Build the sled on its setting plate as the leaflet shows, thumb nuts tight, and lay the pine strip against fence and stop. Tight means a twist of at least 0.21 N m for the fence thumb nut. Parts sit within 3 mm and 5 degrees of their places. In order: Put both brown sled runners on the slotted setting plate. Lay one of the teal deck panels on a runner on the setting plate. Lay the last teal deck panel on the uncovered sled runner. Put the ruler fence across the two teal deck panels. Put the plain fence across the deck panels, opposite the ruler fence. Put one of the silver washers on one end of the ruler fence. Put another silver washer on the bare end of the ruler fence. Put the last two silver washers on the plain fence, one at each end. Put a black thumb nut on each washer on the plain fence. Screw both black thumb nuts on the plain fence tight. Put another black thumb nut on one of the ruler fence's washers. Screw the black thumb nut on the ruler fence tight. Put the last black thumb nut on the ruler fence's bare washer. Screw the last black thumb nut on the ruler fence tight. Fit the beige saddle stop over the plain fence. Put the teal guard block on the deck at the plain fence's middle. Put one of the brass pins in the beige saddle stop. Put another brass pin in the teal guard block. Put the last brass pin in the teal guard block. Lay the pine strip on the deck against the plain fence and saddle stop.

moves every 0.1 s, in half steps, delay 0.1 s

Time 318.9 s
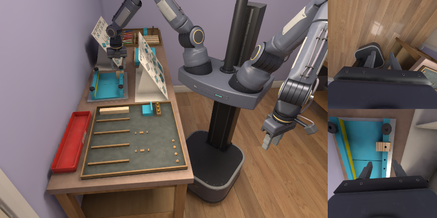C538 R432651541496600505595503530061e484535524 L598646381500600500410500456039e630530423

R512494394512466510500
R510498394512466510500
R511498392512466510500
R512498394513466509500
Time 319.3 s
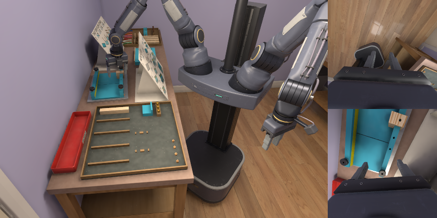C538 R434650517487598511585506553086e492532512 L598646381500600500410500457039e630530423

R512498394513466509500
R512498394512466510500
R514498397510466511500
R521498403510466511500
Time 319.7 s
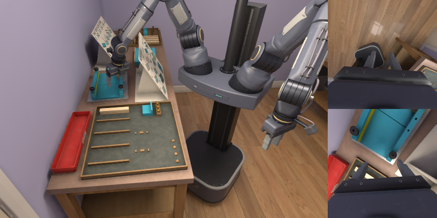C538 R437650494476596516568505573086e500534496 L598646381500600500410500457039e630530423

R529498414511466513500
R538496428511466513500
R549496436509464513500
R556498450506466513500
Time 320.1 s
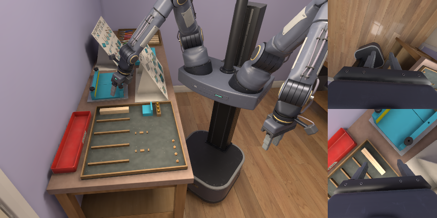C538 R444649476463592515546504589086e513536483 L598646381500600500410500457039e630529423

R565498459506464513500
R572498473506466513500
R580498485505466515500
R592498497504466516500
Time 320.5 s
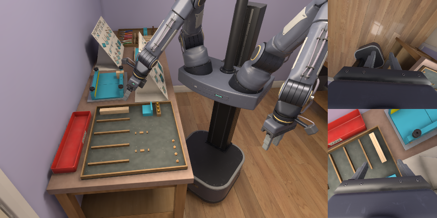C538 R458649468451587508521503598086e531536478 L598646381500600500410500457039e630529423

R599500507503466514500
R597510512503466514500
R591526513502470513500
R559542511502480508500
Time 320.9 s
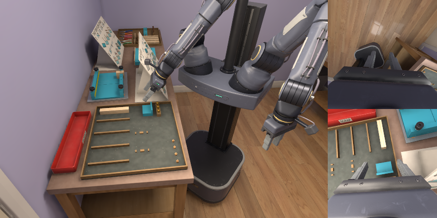C538 R479650469441580496495501600086e557539477 L599646381500600500410500457039e630530423

R529550508
R507534505500498500500
R502512504
hold
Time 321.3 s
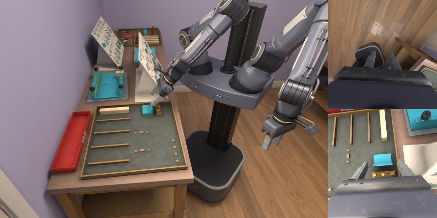C538 R485658470439579493489500599086e569550472 L598647381500600500410500457039e630530423

R501500502
R501504502
R498520501
R498536501
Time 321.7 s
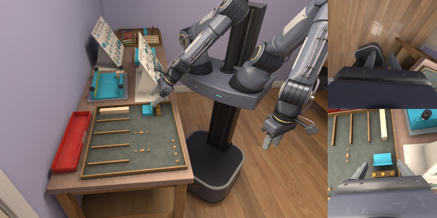C538 R486659470439579492489501599086e569550471 L598646381500600500410500457039e630530423

R498548501502500499500
R500550500
R499544503
R499534503
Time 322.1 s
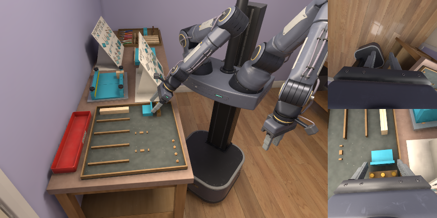C538 R485669469439579493488499599086e568560464 L598647381500600500410500457039e630530423

R499526503
R501520502
R501512502
hold
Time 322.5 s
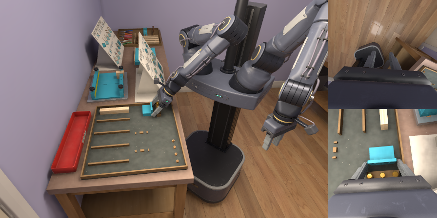C538 R485675469439579493488500599086e568567461 L598646381500600500410500457039e630530423

hold
R499500503499500498477
hold
hold
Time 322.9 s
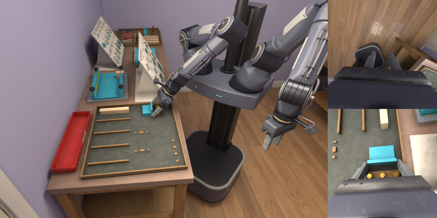C538 R485675469440579493489500599086e567567460 L598646381500600500410500457039e630530423

hold
hold
hold
hold
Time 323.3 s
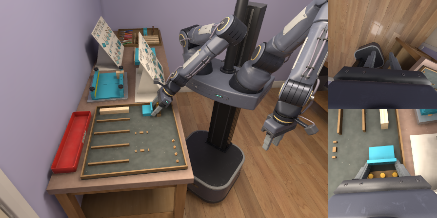C538 R485675469440579493488500599071e567567460 L598647381500600500410500457039e630530423

hold
hold
hold
R502474504
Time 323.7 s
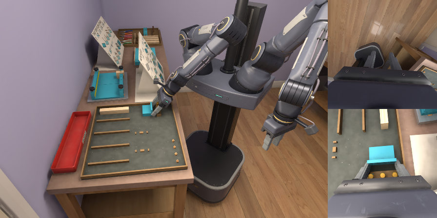C538 R485675469440579493488500599071e567567460 L598647381500600500410500457039e630530423

R502448504
R499430503
R496428500
R490424498501500497500
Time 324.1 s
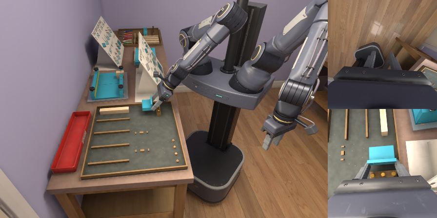C538 R485664469440580493488500599071e567557466 L598646381500600500410500457039e630530423

R486422498500500496500
R475420495500500491500
R464426491503500487500
R446438485504500480500e383418580
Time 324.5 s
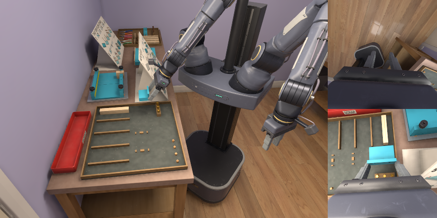C538 R481647468445583493488500599071e560537480 L598646381500600500410500457039e630530423

R432454480503500474500e349438579
R415470477504500467500e332464570
R412488481503498465500
R418496492502498463500
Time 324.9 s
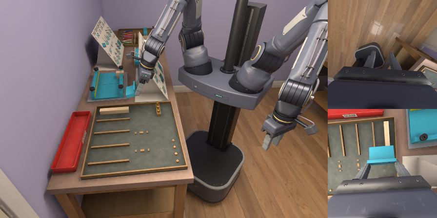C538 R466639463463593496488499599071e530524496 L598646381500600500410500457039e630530423

R427498505504500462500
R440498523504500462500
R452500539504498462500
R462500554504500462500
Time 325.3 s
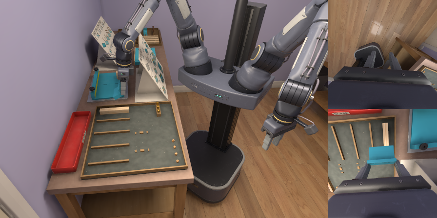C538 R451639465491600499487499599071e504528503 L598646381500600500410500457039e630530423

R472500565504500462500
R478500578506498462500
R486498589506498462500
R492498600506500462500
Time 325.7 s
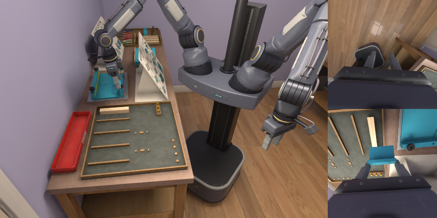C538 R445639480519598503485500599071e490535509 L598646381500600500410500457039e630530423

R498496608506500462500
R500496607506500463500
R500496609506500463500
R500496609506498462500
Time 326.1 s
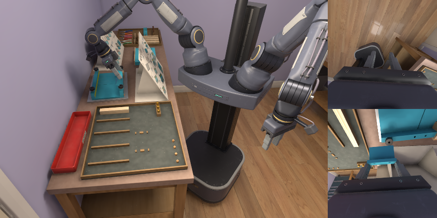C538 R443638502546589507486500599071e480541515 L598646381500600500410500457039e630530423

R500496612506498462500
R500508607506498463500
R500526605506498466500
R500556585504500471500
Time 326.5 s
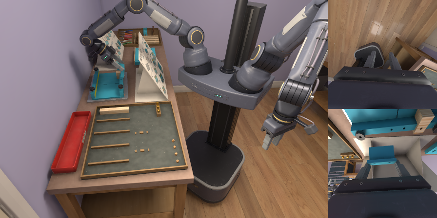C538 R443639526569572511484500599071e470552520 L598646381500600500410500457039e630530423

R500578563505500478500
R501576533
R502562513501498497500
R504536503
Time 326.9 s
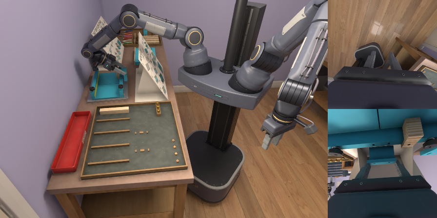C538 R442654537578561512484500599071e460570524 L598646381500600500410500457039e630530423

R503512501
hold
hold
R500500500
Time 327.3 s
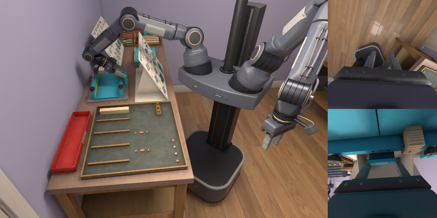C538 R443658538578561513484500599071e459574524 L598646381500600500410500457039e630530423

R500504500
R498506501502502499500
R498506501
R498506501
